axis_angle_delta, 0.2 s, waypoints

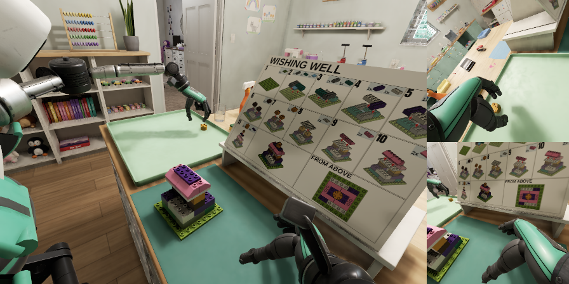R 463 -292 63, 0 70 -72, 100 0 0, 96, tips 15 -12 123, 21 106 124, 4 106 125, -13 107 122, -28 104 102. L 730 223 79, -1 -1 -100, -72 70 0, 45, tips 15 -17 125, 24 -76 126, 7 -77 126, -10 -40 66, -21 -39 59. Camera 222 -382 393, 63 62 -48, 72 -70 4

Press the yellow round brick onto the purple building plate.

right position: 0.0 0.0 0.0
left position: 2.8 1.0 -1.2; rotation: 0.02 -0.12 0.99 4.0; gripper: 4.5; thumb: 0.0 0.0 0.0; index: 0.0 0.0 0.0; middle: 0.0 0.0 0.0; ring: 0.0 0.0 0.0; little: 0.1 0.0 -0.1
